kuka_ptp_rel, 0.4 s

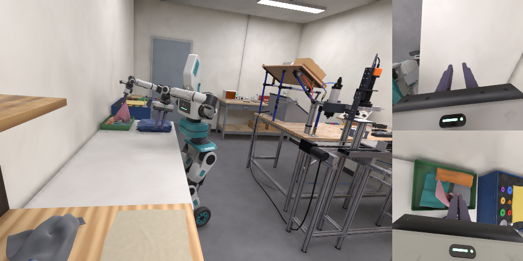R joints 127 66 -113 72 -108 93 23, 509 -636 1093, 21 -46 -87, -44 -83 34, 3. L joints 128 50 -107 107 -71 87 144, 456 223 1063, 18 -4 -98, 98 0 18, 30. Torso joints 330. Base. Camera 953 1465 1455, -52 -80 -29, -85 52 9

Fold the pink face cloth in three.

R: PTP_REL {A1 6.13, A2 -1.00, A3 5.84, A4 -4.03, A5 3.45, A6 6.51, A7 0.31}
R: GRIP(0.0)
